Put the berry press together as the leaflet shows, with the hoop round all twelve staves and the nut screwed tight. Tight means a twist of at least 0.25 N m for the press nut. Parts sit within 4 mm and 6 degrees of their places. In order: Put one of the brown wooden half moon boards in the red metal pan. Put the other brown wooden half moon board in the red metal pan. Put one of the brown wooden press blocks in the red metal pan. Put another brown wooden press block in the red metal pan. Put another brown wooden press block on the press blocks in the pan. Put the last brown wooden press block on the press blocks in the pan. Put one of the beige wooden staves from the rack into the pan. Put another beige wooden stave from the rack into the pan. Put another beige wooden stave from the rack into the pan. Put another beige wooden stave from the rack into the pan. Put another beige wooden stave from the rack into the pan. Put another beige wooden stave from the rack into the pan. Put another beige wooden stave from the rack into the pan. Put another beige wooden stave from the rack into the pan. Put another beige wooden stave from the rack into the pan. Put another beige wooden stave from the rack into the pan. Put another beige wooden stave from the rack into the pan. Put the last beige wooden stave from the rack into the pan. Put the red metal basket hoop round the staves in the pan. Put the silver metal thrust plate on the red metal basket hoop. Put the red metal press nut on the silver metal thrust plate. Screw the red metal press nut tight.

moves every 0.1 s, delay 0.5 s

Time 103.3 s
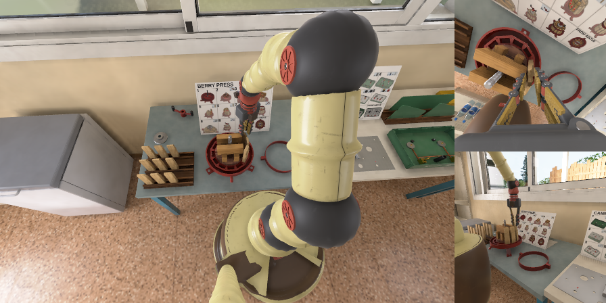C561 R520678377500600501585500553019e532536299

R443513494499482501500
R444513493500482501500
R446512491500482501500
R447512491500482501500
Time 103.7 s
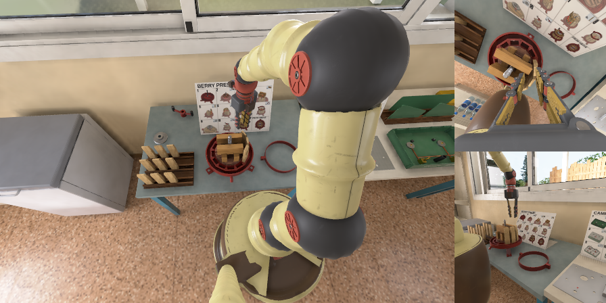C561 R510665377500600501579499562032e529533294

R447512492500482502500
R447512493500482502500
R447511492500482501500
R446511492500482501500
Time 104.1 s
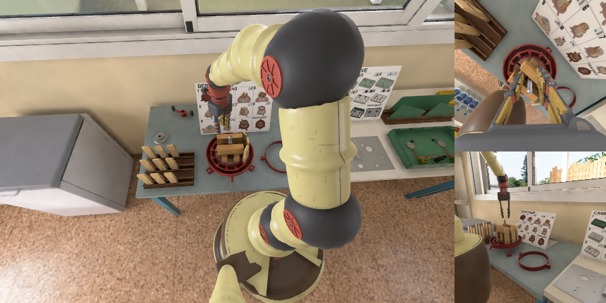C561 R487670374501600501560499580032e520536299

R446512492500482501500
R448512492500482502500
R452512493500483502500
R458510495500486501500
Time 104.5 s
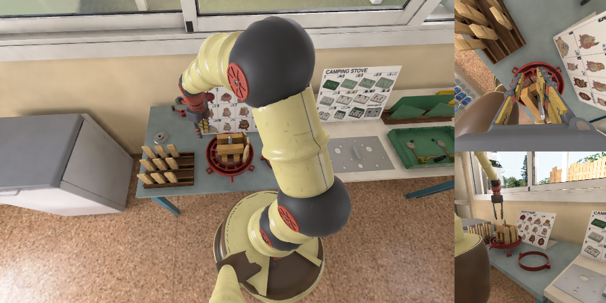C561 R465675371500600501538499592032e509541303

R465508496500488501500
R474505498500491502500
R483502498500494502500
R493500498
